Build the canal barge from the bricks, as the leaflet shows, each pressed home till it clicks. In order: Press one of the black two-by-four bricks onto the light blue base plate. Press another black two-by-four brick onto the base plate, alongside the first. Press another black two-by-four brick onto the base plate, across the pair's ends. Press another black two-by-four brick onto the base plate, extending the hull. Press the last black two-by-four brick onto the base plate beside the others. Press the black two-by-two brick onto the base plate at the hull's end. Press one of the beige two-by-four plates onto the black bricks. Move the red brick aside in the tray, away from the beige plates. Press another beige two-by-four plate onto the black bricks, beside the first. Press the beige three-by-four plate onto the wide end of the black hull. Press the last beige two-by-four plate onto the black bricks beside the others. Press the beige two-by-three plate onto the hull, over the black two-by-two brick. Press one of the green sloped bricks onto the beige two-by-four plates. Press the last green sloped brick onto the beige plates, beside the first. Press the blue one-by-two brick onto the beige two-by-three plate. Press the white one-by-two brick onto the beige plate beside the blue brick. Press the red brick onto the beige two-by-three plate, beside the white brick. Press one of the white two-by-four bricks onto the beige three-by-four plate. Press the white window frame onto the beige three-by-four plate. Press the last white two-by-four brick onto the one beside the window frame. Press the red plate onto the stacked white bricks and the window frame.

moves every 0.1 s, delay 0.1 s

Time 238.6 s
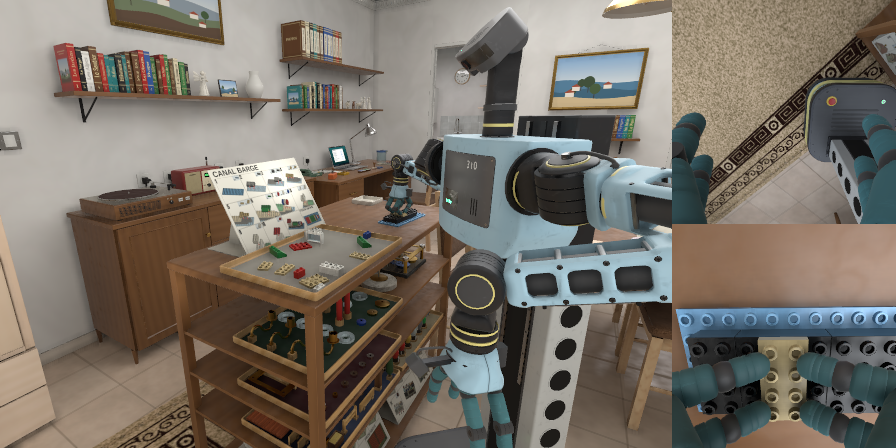C515 R561598627496600504565499576017t519484607i519517606m481520606r481482606e603559561 L546601359503600498480502598112t519566631i519434631m481434631r481566631e609527331

R499501499t500489503i500508503r500491504
R499500498t500488503i500506503r500493504
R498497498t500493503m500505504r500496503
R498493497t500498502i500502502m500505504r500496503
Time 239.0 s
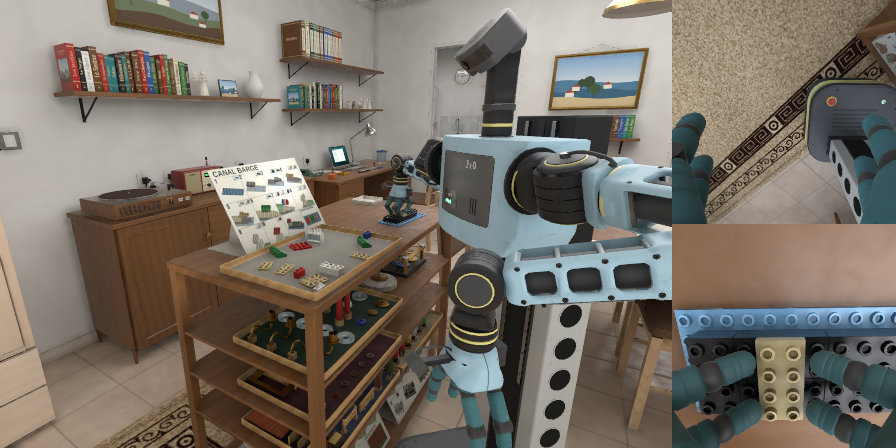C515 R561597627497600504565499576033t519475609i519524609m481523608r481477608e603558561 L546600359503600498480502598112t519566631i519434631m481434631r481566631e609527331

R498489497t500499501m500505504r500496503
R498483496m500502501r500498501
R496478494t500501499m500500499r500499500
R492475489m500499499r500501499
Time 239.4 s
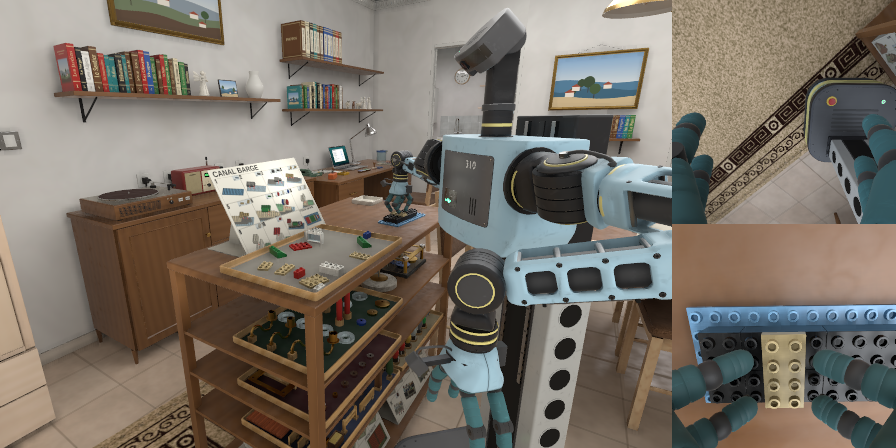C515 R561593626497600504565499576036t519473611i519526610m481527611r481473611e604557562 L546600359503600498480502598112t519566631i519434631m481434631r481566631e610527331

R486475483
R479478475499499499500e495500504
R473482467
R467487460498499498500
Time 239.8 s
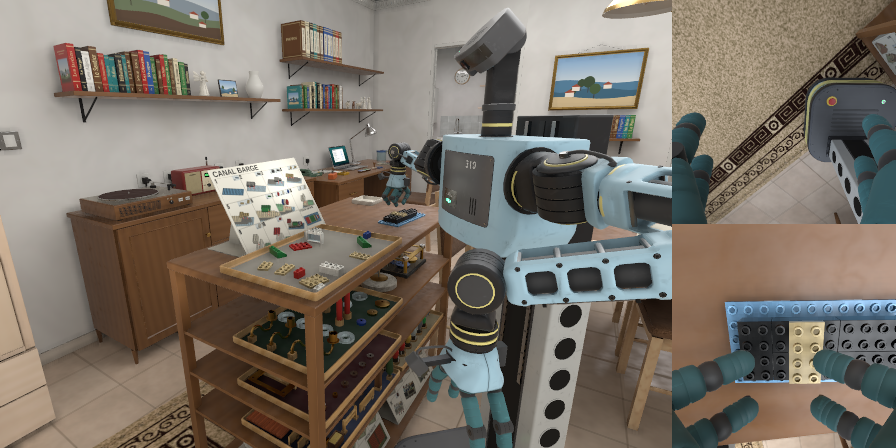C515 R556586621497600504565499576035t519474610i519526610m481526610r481474610e604556563 L546601359503600498480502598112t519566631i519434631m481434631r481566631e610527331

R463490454498499498500
R460492450498499497500e493499505
R459494448498499497500t500499501r500499501e494494507
R459495446497498497500e494489509
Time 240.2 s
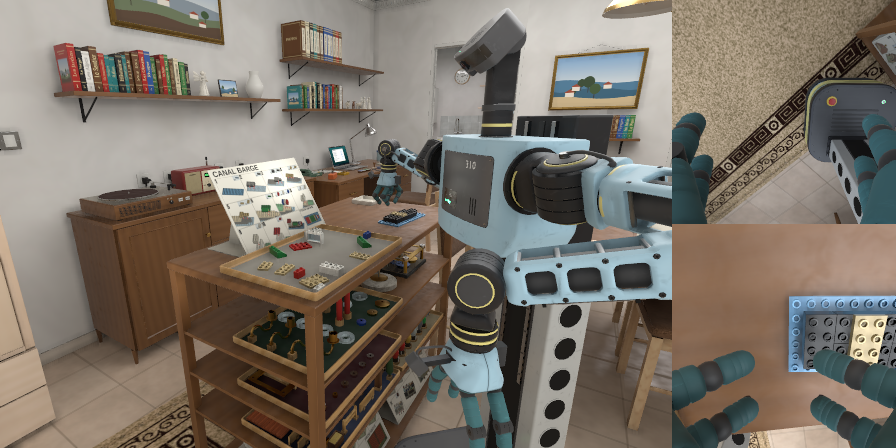C515 R546582608500600503564498577035t519474610i519526610m481526610r481474610e601558563 L546600359503600498480502598112t519566631i519434631m481434631r481566631e610527331

R461497444496498497500e493488511
R462498444496498497500
R463499444496498497500i500501500e486491513
R463499444496498497500
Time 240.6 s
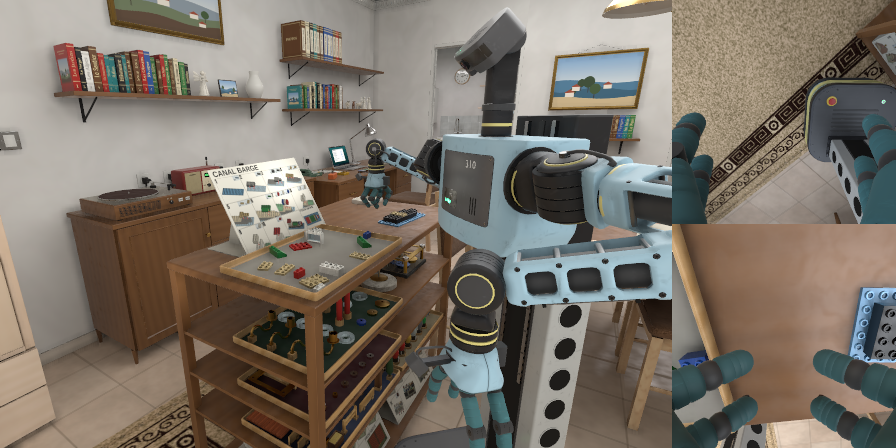C515 R534581591503600501563497578036t519473611i519526610m481526610r481473611e599554567 L546601359503600498480502598112t519566631i519434631m481434631r481566631e610527331

R462499444
R462500443497498497500
R463501442497498497500i500501501m500501501
R464502441496498497500e467490515
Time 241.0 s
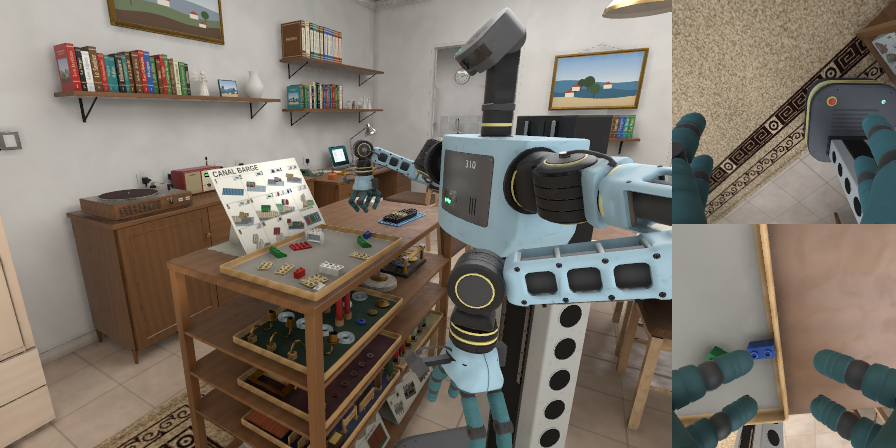C515 R523580574507600498561497579036t519473611i519526610m481526610r481473611e591552572 L546601359503600498480502598112t519566631i519434631m481434631r481566631e610527331

R465502442496498497500
R465501443
R464501443496499498500
R464502442496499498500
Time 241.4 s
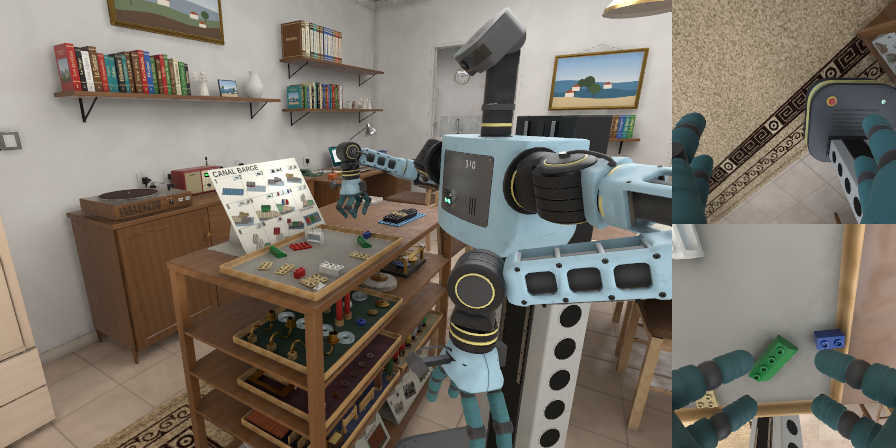C515 R512580556510599496559497581037t519473611i519527611m481527611r481473611e577547577 L546601359503600498480502598112t519566631i519434631m481434631r481566631e610527331

R465504441496498497500
R466504440497498497500t500499501r500499501
R468504439497498497500
R468503438496499498500
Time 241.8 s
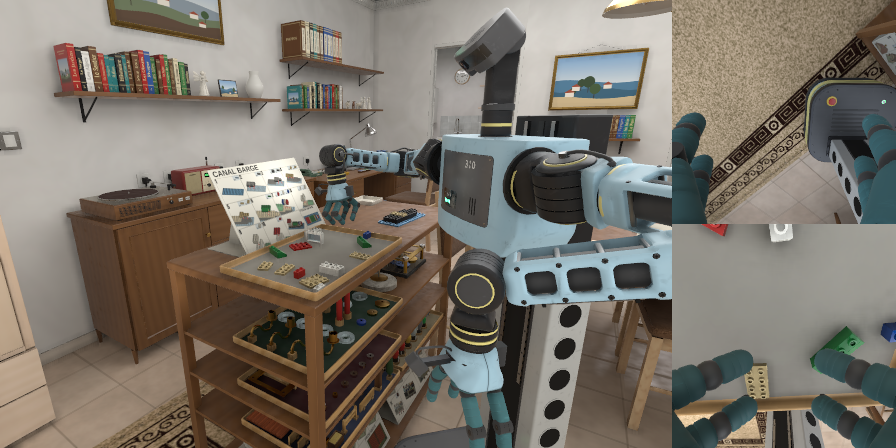C515 R502581538514599494557497582038t519473611i519527611m481527611r481473611e560539580 L546601359503600498480502598112t519566631i519434631m481434631r481566631e610527331

R469504438496499498500
R468505439496499498500e450457482
R468506438496499498500
R469506439496499498500e453455468
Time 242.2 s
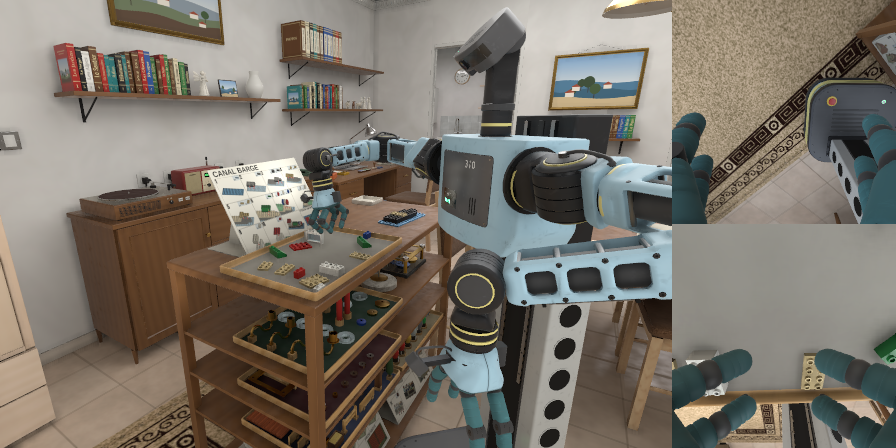C515 R493582519518598491555498583038t519472612i519527611m481527611r481473612e540524576 L546601359503600498480502598112t519566631i519434631m481434631r481566631e610527331

R472506441496499498500
R474506445e464466462
R477506448497500499500e470472462
R479507453497500499500e475477464
